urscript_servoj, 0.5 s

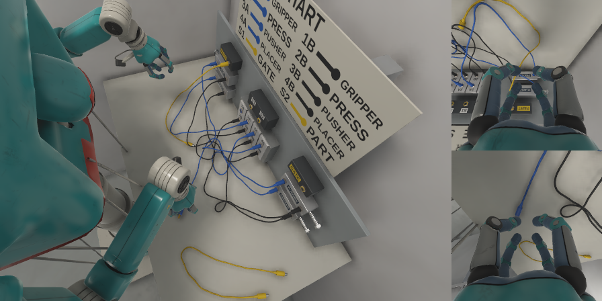R joints -5 8 -38 118 0 -107 98, 249 -143 89, 6 -3 -100, 48 -88 5, 30, tips 0 -22 123, 22 0 123, 0 22 123, -22 0 123. L joints -5 25 -16 137 14 -100 -17, 334 280 200, 43 0 -90, -64 71 -31, 30, tips 0 22 123, 22 0 123, 0 -22 123, -22 0 123. Torso joints 682. Base. Camera 237 -331 764, 26 40 -88, 91 -40 9
servoj([-0.0909, 0.1432, -0.6597, 2.0542, 0.0051, -1.8657, 1.7180]) # right
rq_move(194) # right
set_thumb([0.000, -0.022, 0.123]) # right
set_index([0.022, 0.000, 0.123]) # right
set_middle([0.000, 0.022, 0.123]) # right
set_ring([-0.022, 0.000, 0.123]) # right
servoj([-0.0918, 0.4400, -0.2716, 2.3980, 0.2375, -1.7419, -0.2990]) # left
rq_move(193) # left
set_thumb([0.000, 0.022, 0.123]) # left
set_index([0.022, 0.000, 0.123]) # left
set_middle([0.000, -0.022, 0.123]) # left
set_ring([-0.022, 0.000, 0.123]) # left
set_torso([0.682])
set_base([0.000, 0.000, 0.0000])

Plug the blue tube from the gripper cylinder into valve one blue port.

servoj([-0.1643, 0.0281, -0.5875, 1.9699, -0.0966, -1.8567, 1.9562]) # right
set_thumb([0.000, -0.022, 0.122]) # right
set_middle([0.000, 0.022, 0.124]) # right
servoj([-0.0922, 0.4398, -0.2723, 2.3968, 0.2366, -1.7399, -0.2991]) # left
rq_move(194) # left
set_thumb([0.000, 0.023, 0.124]) # left
